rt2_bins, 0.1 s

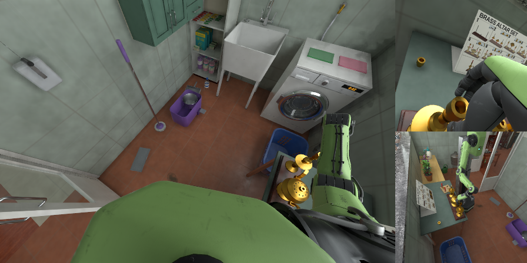R 427 -548 302, 3 0 -100, -71 -70 -3, 40, tips 15 19 124, 24 74 125, 7 73 125, -10 40 64. Base. Camera 114 11 932, 47 9 -88, 18 -98 0

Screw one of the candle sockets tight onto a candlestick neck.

0 128 128 128 130 137 168 157 128 128 128 128 127 129 128 127 128 128 128 128 128 128 128
